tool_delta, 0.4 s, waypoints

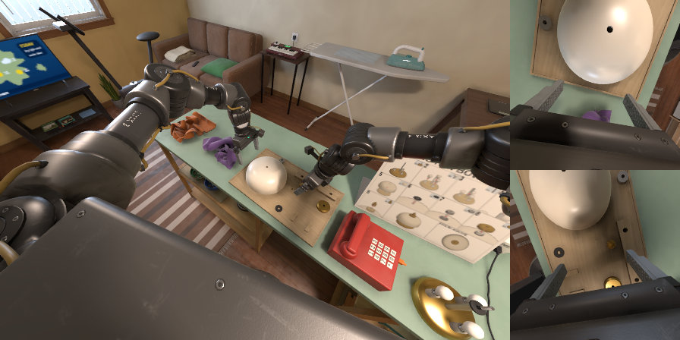R 204 573 371, -19 95 23, 69 -4 72, 110. L -29 601 549, 17 98 -13, -61 0 -79, 110. Base. Head 22 53. Camera 703, 0 80 60, 100 0 0

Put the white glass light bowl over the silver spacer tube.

R573488553507491490500 L499500506500500500500 B500500500
